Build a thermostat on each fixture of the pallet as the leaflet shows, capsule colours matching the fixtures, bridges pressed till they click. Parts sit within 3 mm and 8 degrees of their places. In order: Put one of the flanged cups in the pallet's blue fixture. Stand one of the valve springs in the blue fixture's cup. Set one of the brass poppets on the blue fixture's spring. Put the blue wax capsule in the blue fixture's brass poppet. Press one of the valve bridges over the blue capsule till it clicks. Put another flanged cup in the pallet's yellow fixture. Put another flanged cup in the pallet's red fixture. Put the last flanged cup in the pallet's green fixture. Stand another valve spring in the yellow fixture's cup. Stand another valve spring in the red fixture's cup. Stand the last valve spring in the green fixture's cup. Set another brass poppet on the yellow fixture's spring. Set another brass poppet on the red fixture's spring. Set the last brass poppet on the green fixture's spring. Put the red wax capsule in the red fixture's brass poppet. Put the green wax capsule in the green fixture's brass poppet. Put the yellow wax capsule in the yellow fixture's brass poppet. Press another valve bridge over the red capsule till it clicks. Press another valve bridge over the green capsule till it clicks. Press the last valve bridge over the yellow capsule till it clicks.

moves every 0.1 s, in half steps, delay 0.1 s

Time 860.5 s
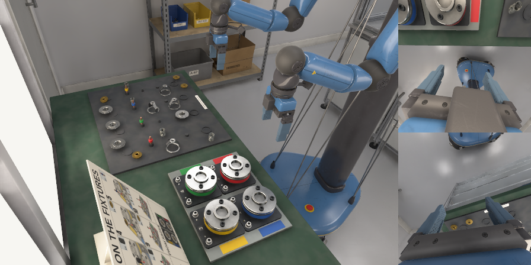C541 R522647529500600500524500403094e597607550 L561647425500600500476500597094e634611448

hold
R502496504500494502500
R503492508499484506500
R506486518499470512500
R509478529500452518500
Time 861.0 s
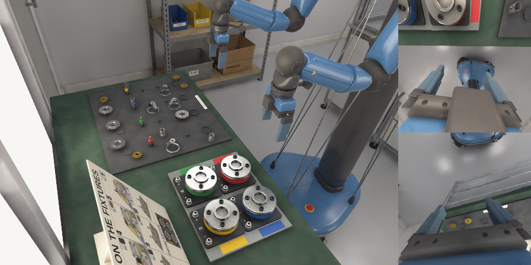C541 R523645530497600499533500406094e598608551 L561647425500600500476500597094e634611448

R512472537504438524500
R512468541509430527500
R512466543515430529500
R512466543521430528500
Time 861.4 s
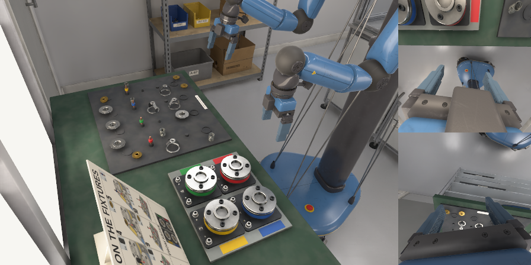C541 R525639539478598497572514432094e609611555 L561647425500600500476500597094e634611448

R512468541527430527500
R510468541531434527500
R510468541537436524500
R512468541543438524500
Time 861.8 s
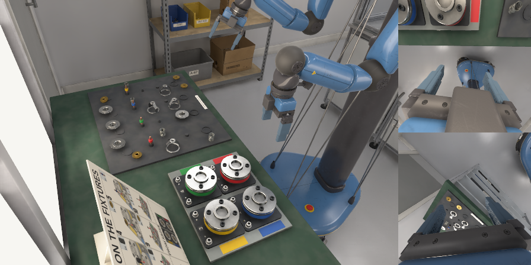C541 R528631548458591501589541482094e621614558 L561647425500600500476500597094e634611448

R512468541546442521500
R512468541550444519500
R510468539554446517500
R510470539558450514500
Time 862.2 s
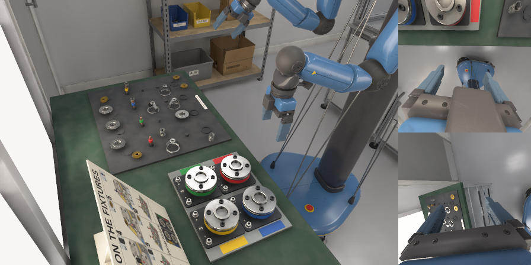C541 R530624557442581510577551539094e633614560 L561647425500600500476500597094e634611448

R512470539561452512500
R512470539565456510500
R510472537563462506500
R509474531557470502500
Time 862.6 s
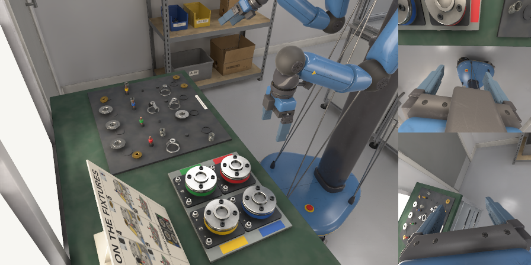C541 R533617566430567523551526582094e644613562 L561647425500600500476500597094e634611448

R506480523542478502500
R503488514526486501500
R501494508514494501500
hold
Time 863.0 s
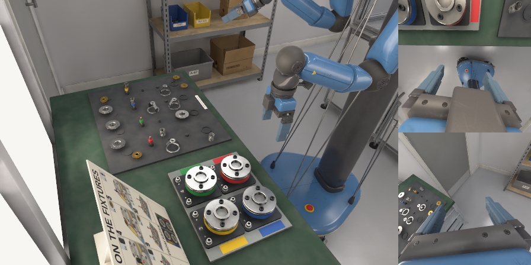C541 R534614570425559530538502593094e650612562 L561647425500600500476500597094e634611448

R500500500502500500500
hold
hold
B500500501
B502499507
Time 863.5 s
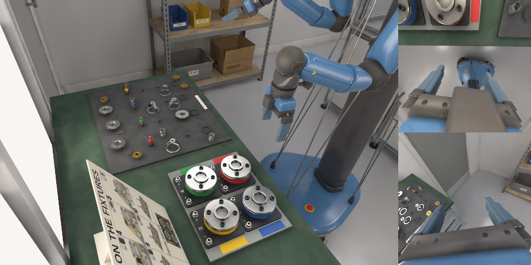C541 R534614571425559531538500593094e650612563 L561647425500600500476500597094e634611448

B505497516
B509495527
B512493538
R496502500 B515492548
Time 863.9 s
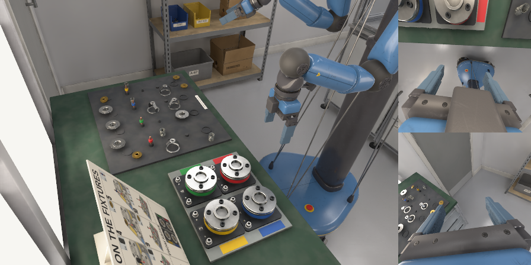C541 R529613565423558527533500594094e645612563 L564646421500600500471500596094e635611448

B517491556
B520490563
B522489569
B523488573
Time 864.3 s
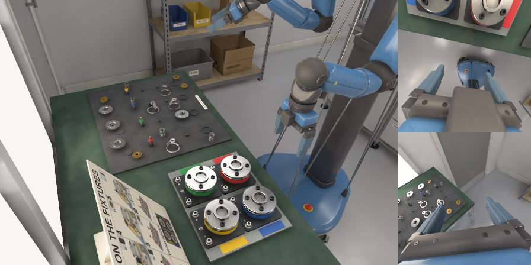C541 R513614543420559513516500599094e629612561 L572647407500600500455500589094e638611446

B523488575
B523488576
B524488576
B523488573
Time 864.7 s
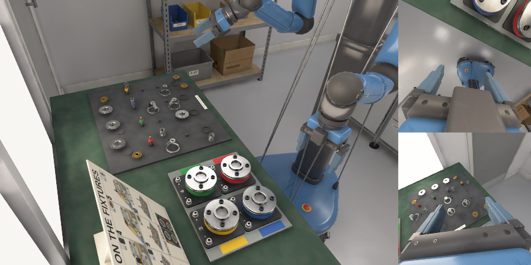C541 R498614510419559495493500600094e607612554 L587647391500600500436500577094e643611444

B521489568
B519490563
B518491557
L502498502 B515492548
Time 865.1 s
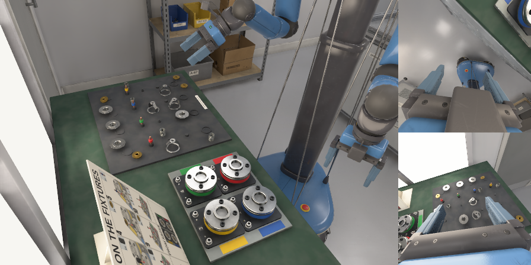C541 R492614477422559477472500596094e589612543 L604647380500600500421500561094e647611443

B512493538
B509495529
B505497518
hold
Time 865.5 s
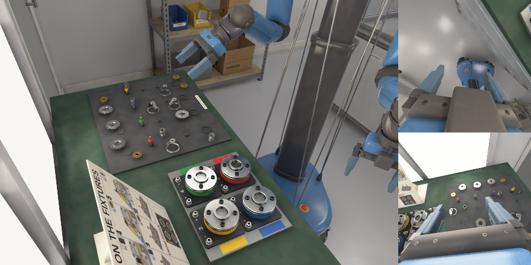C541 R492614457426559468460500592094e579612535 L615647375500600500414500551094e650611443

hold
hold
hold
hold
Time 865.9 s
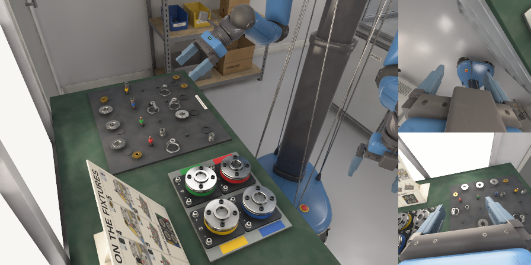C541 R492614456426559467459500591094e578612534 L616647375500600500413500550094e650611444

hold
R500504500 L500504500
R500516500e500516500 L500516500e500516500
R500532502e500534500 L500532502e500534500
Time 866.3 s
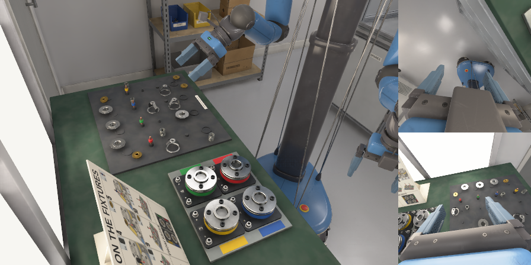C541 R492614456426559467459500591094e579612534 L616647375500600500413500550094e650611444

R500544502e500542502 L500544500e500542500
R500550500e502540504 L500550500e502542502
R500546498e500540502 L500546500e500540502
R500540500e500540500 L500540500e500540500
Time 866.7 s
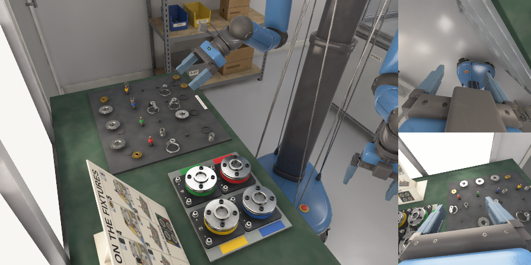C541 R492624456426559467459500591094e579620535 L616656375500600500413500550094e650620444

R500536500e500540500 L500536500e500540498
R500530500e498542496 L500530500e500540498
R500516500e495532494 L500516500e498530496
hold
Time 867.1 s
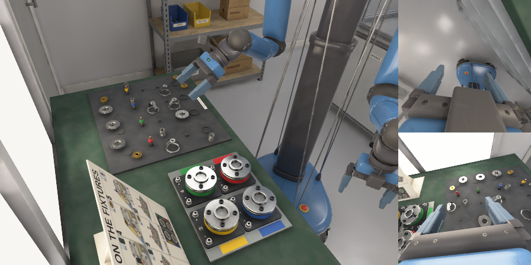C541 R492632456426559467459500591094e579629534 L616665375500600500413500550094e650629444

hold
hold
hold
R497500512505502489468
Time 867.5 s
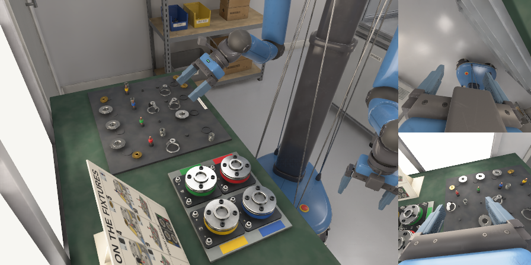C541 R492632456426559467459500591094e578631534 L616665375500600500413500550094e650630443

R492500523510506477500
R487500529513508467500
R485502534514508462500
R485512536516508460500 L500500500
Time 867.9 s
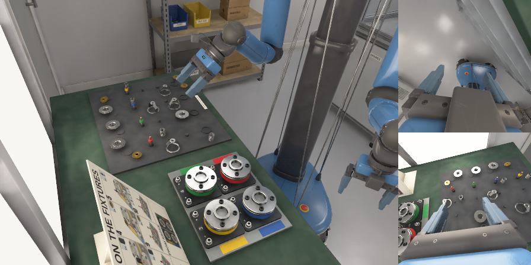C541 R490632460435571474463500593074e574632526 L616665375500600500413500550094e650630444

R485528536516510460500
R487558531513508467500
R490586525509506473500
R496590517506504483500
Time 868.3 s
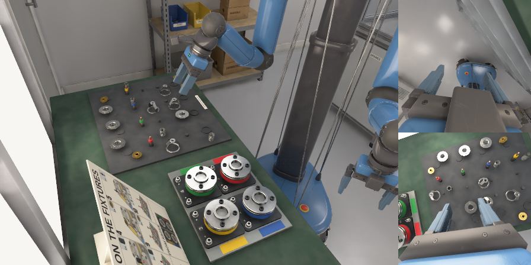C541 R487640467457589486468500595062e564633516 L616665375500600500413500550094e650630444

R499578508501502494500
R500554502
R502530500500500500500
R502514500
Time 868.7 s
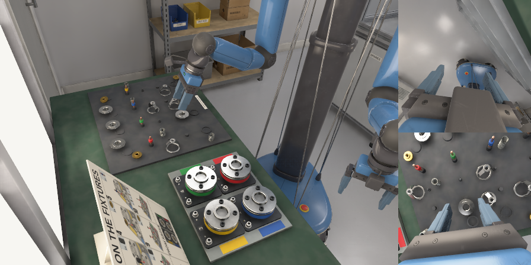C541 R486657470464593489470500595062e568633519 L616665375500600500413500550094e650630444

R500506500
hold
hold
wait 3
R500510502
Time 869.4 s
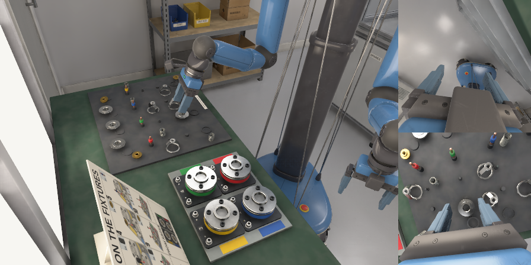C541 R486659470464593489470500595062e568633519 L616665375500600500413500550094e650630444

R502522502
R502532502
R500538500
R500534500
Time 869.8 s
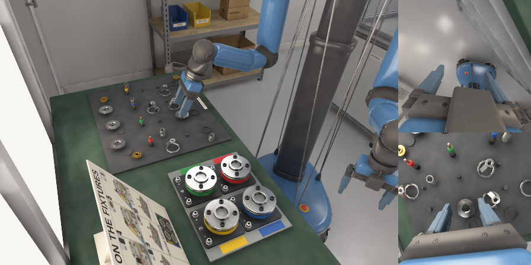C541 R486663470464593489470500595062e570633520 L616665375500600500413500550094e650630444

R502526500500500500460
R500514500500500500460
R500504500500500500460
R500498500
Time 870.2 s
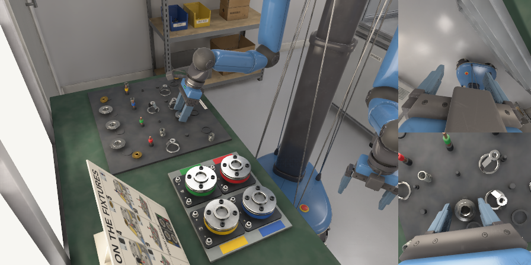C541 R486669470464593489470500595062e571633521 L616665375500600500413500550094e650630444

R500498500500500500460
R500498500500500500460
R500496500500500500490
R500484500500500500490
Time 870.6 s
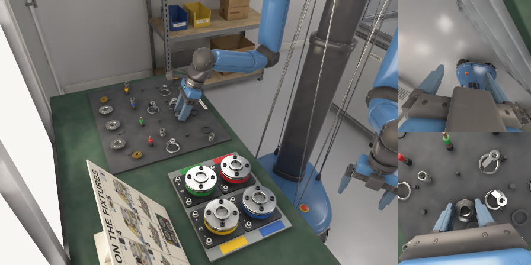C541 R486669470464593489470500595048e571633521 L616665375500600500413500550094e650630444

R504470496500500500490
R512454479
R524446457500498500500
R541456428500496500500
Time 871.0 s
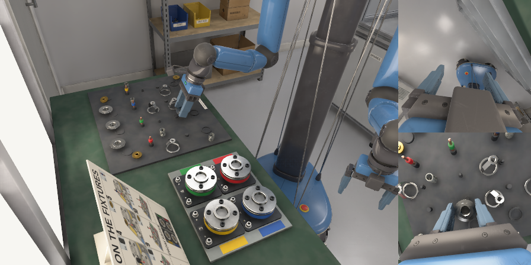C541 R488663468464593489470500595048e570633520 L616665375500600500413500550094e650630444

R553472402500494500500
R557482390500494500500
R559490388500494498500
R561494389500494498500
